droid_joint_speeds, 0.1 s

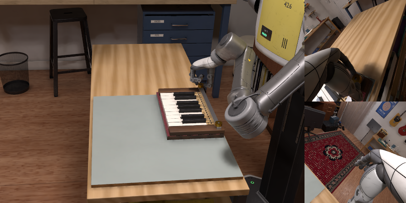R joints 92 70 -31 81 -103 110 -153, 595 -318 592, 0 0 -100, 100 0 0, 104, tips 9 -10 133, 25 112 135, 7 113 135, -11 113 131. L joints 50 10 -89 130 14 -93 67, 314 -164 63, 0 0 -100, -62 79 0, 10, tips 17 -32 122, 18 -70 124, 6 -47 80, -11 -43 72. Torso joints 785. Camera 1038 1060 810, -33 -79 -51, -93 37 3

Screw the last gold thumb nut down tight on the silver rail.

[0.01, 0.00, 0.00, -0.01, 0.00, 0.00, -0.01, 0.00, 0.000, 0.000, 0.000, 0.000, 0.000, 0.000, 0.000, 0.000, 0.000, 0.000, 0.000, 0.000, 0.66, 0.51, -0.04, -0.04, 1.09, 1.64, -1.53, 1.00, 0.000, -0.051, -0.008, 0.009, 0.053, -0.019, 0.000, 0.000, -0.030, 0.000, 0.000, -0.020, -0.004]
